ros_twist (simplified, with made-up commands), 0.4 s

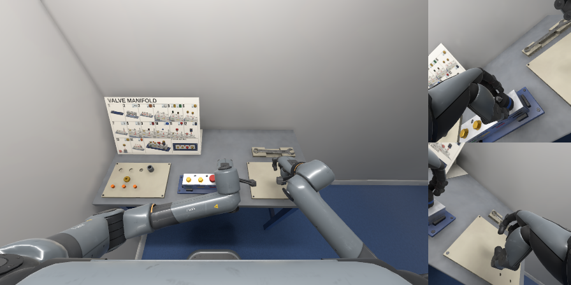R 433 -270 147, -1 0 -100, 100 1 -1, 16, tips 17 24 107, 26 69 109, 6 44 75, -13 40 66. L 447 -57 107, 1 0 -100, -100 0 -1, 37, tips 16 -19 123, 26 -73 125, 6 -73 125, -13 -42 57. Base. Head 0 52. Camera 126 0 752, 62 0 -78, 0 -100 0

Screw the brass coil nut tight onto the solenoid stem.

right_twist: {linear: {x: 0.000, y: 0.000, z: 0.000}, angular: {x: 0.00, y: 0.00, z: 0.00}}
right_gripper: {position: 0.016}
right_thumb: {thumb_x: 0.000, thumb_y: 0.000, thumb_z: 0.000}
right_index: {index_x: 0.000, index_y: 0.000, index_z: 0.000}
right_middle: {middle_x: 0.000, middle_y: 0.000, middle_z: 0.000}
right_ring: {ring_x: 0.000, ring_y: 0.000, ring_z: 0.000}
left_twist: {linear: {x: 0.000, y: 0.111, z: 0.100}, angular: {x: 0.00, y: 0.02, z: 0.15}}
left_gripper: {position: 0.039}
left_thumb: {thumb_x: 0.002, thumb_y: 0.000, thumb_z: 0.000}
left_index: {index_x: 0.000, index_y: -0.002, index_z: 0.000}
left_middle: {middle_x: 0.000, middle_y: -0.003, middle_z: 0.000}
left_ring: {ring_x: 0.000, ring_y: 0.003, ring_z: 0.019}
cmd_vel: {linear: {x: 0.000, y: 0.000}, angular: {z: 0.000}}
head: {pan: 0.00, tilt: 0.00}
